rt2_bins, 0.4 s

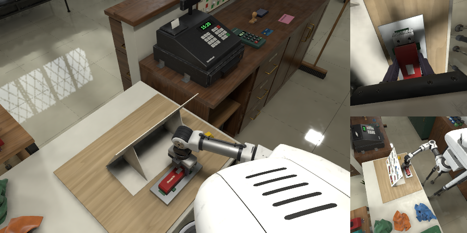R 536 -284 61, 0 0 -100, -100 0 0, 45. Base. Camera 202 131 1004, 44 -49 -75, -75 -66 0

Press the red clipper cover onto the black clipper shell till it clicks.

0 127 128 131 126 128 128 174 128 128 128
